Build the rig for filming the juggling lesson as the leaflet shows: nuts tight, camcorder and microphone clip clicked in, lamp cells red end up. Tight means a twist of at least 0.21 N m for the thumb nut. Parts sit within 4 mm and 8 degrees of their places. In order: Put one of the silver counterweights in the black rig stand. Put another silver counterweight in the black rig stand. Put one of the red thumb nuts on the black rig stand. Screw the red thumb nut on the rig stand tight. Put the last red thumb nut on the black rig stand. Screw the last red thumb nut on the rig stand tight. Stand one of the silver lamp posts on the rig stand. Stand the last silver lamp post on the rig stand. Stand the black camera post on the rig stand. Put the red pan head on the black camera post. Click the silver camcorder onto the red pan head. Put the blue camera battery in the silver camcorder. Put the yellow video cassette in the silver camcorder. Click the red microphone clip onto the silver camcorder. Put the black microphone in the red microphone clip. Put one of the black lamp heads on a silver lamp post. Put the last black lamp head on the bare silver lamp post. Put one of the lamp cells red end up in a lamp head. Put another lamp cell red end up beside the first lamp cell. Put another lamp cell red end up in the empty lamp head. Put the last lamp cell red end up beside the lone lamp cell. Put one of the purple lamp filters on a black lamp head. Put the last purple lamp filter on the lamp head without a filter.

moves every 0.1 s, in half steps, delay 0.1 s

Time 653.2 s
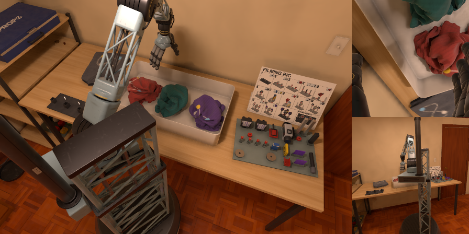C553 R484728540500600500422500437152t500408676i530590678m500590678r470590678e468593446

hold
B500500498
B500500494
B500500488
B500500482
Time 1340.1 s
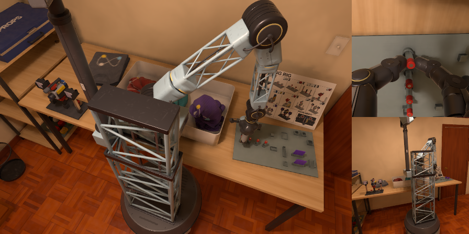C553 R598781430502600506530494595009t500483675i530602673m500515678r470603673e569600419

Ri500496502r500496502
Ri500497501r500496501
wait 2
R500498500
R502494501
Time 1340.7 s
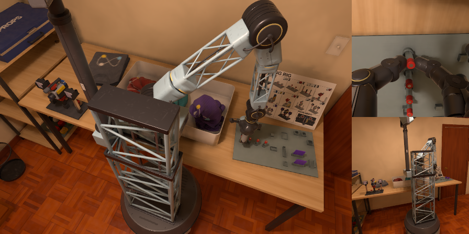C553 R598781430502600506530494595009t500483675i530595676m500515678r470594676e569600419

R500490500
R498488499
R498484499
R498478499
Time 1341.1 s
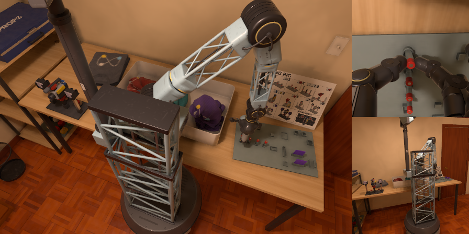C553 R597779430502600506530494595009t500483675i530595676m500515678r470594676e568599419

R498470499
R497466501
R500470500
R500478500
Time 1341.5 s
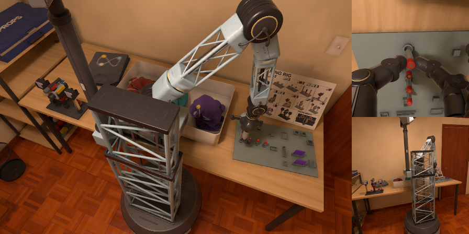C553 R597773430502600506530494595009t500483675i530595676m500515678r470594676e563594419

R503488499
hold
R500500500
hold
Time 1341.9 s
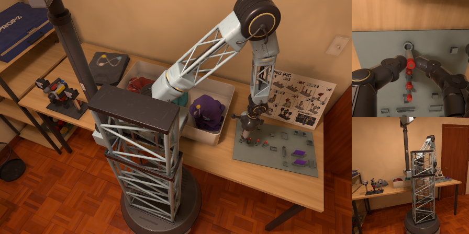C553 R597771430502600506530494595009t500483675i530595676m500515678r470594676e561592419

R500498500
R500490500
R500478500
R498460499e465472512
R500442500
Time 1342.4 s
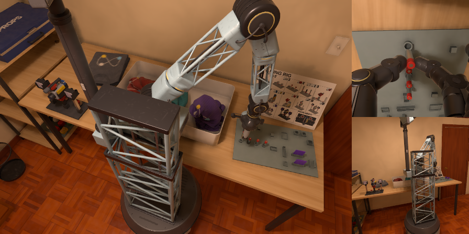C553 R597769430502600506530494595009t500483675i530595676m500515678r470594676e559591419

R501424503
R500410504
R498392514
R492380531
